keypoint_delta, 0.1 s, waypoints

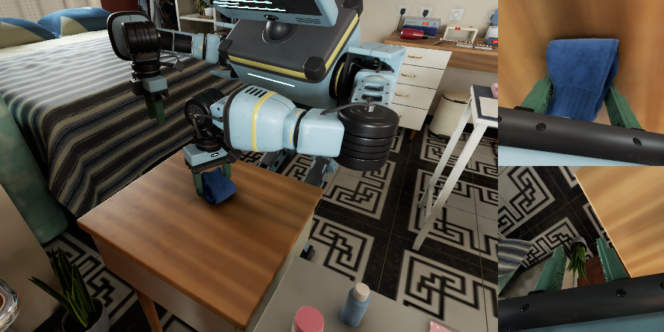R -257 350 722, 0 100 0, 65 0 -76, 42. L -87 451 544, 0 100 0, -85 0 -53, 63. Base. Camera 620, 0 58 81, 100 -1 0

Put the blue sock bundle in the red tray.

R501500498499499503499500503 L501501500497500498504500503 B500500500
